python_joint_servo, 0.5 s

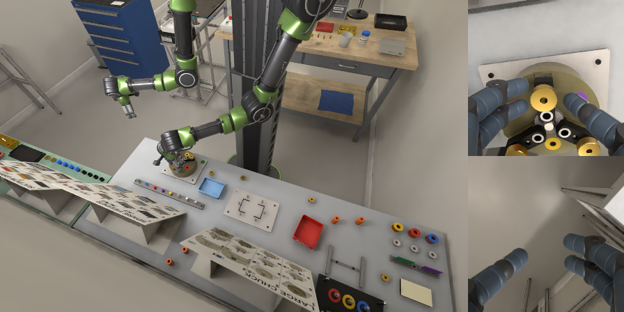R joints 52 1 92 -39 -85 -101, 276 -579 962, -1 0 -100, 64 77 0, 34, tips 0 -26 146, 12 25 147, -12 25 146. L joints -41 14 73 35 -65 117, 428 -157 943, 0 0 -100, -8 -100 0, 33, tips 0 25 145, 12 -25 147, -12 -24 147. Torso joints 838. Base. Camera 762 405 1808, -48 -32 -81, -50 86 -4
right.servo_j([0.899, 0.014, 1.611, -0.686, -1.485, -1.767])
right.gripper.move(0.034)
right.move_thumb(0.000, -0.026, 0.146)
right.move_index(0.012, 0.025, 0.147)
right.move_middle(-0.012, 0.025, 0.146)
left.servo_j([-0.714, 0.243, 1.267, 0.615, -1.130, 2.041])
left.gripper.move(0.033)
left.move_thumb(0.000, 0.025, 0.145)
left.move_index(0.012, -0.025, 0.147)
left.move_middle(-0.012, -0.024, 0.147)
torso.move(0.838)
base.move(0.000, 0.000, 0.000)

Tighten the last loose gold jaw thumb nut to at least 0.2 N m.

right.servo_j([0.899, 0.013, 1.612, -0.686, -1.485, -1.768])
right.move_thumb(0.000, -0.027, 0.146)
right.move_index(0.012, 0.025, 0.146)
right.move_middle(-0.012, 0.024, 0.146)
left.servo_j([-0.715, 0.241, 1.267, 0.615, -1.128, 2.038])
left.gripper.move(0.023)
left.move_thumb(0.000, 0.021, 0.145)
left.move_index(0.012, -0.021, 0.146)
left.move_middle(-0.012, -0.020, 0.147)
